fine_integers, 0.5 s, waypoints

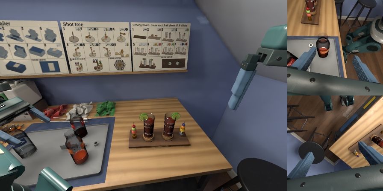R 337 -101 406, 0 0 -100, 0 100 0, 110. L 184 497 234, 23 -70 -67, -95 -31 0, 89. Base. Head 26 29. Camera 111 39 512, 79 38 -48, 43 -90 0
33739,-10103,40569,-11,-31413,-31,11000,18361,49657,23418,20301,-14700,8973,8950,0,0,0,4497,4992

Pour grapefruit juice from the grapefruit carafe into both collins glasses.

33746,-10090,40599,-11,-31417,-35,11000,18232,49708,24115,20252,-14682,8953,8950,2,-3,0,4494,4992
